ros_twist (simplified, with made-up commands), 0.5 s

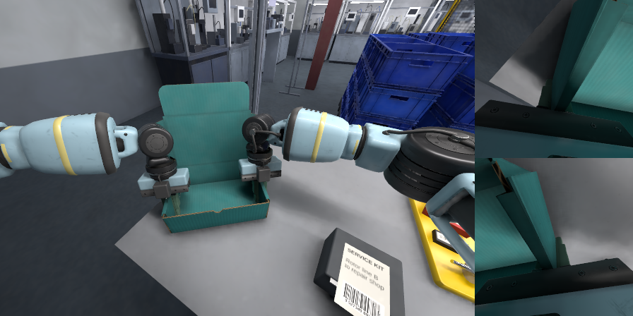R 507 -67 27, -33 -6 -94, 17 -99 0, 9. L 458 179 26, -32 -5 -95, 16 -99 0, 9. Base. Head 0 41. Camera 225 1 432, 75 0 -66, 0 -100 0

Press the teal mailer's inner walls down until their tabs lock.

right_twist: {linear: {x: -0.069, y: -0.032, z: 0.005}, angular: {x: 0.01, y: -0.01, z: -0.43}}
right_gripper: {position: 0.000}
left_twist: {linear: {x: 0.036, y: -0.024, z: 0.006}, angular: {x: 0.00, y: 0.00, z: -0.43}}
left_gripper: {position: 0.000}
cmd_vel: {linear: {x: 0.000, y: 0.000}, angular: {z: 0.000}}
head: {pan: 0.00, tilt: 0.00}
